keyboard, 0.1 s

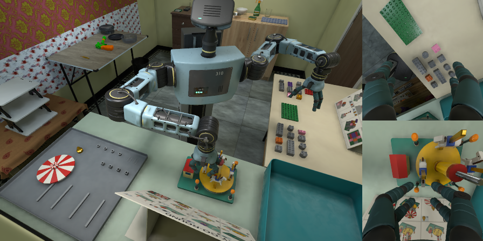R 94 649 412, 4 100 1, 96 -3 -29, 33, tips 19 -25 131, 19 24 131, -19 24 131, -19 -24 131. L 641 598 783, -1 100 0, 54 0 -84, 112, tips 19 66 131, 19 -66 131, -19 -66 131, -19 66 131. Base. Camera 1575, 0 69 73, 100 -1 0

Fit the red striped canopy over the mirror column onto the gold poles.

R> a14 r4 w2 x1
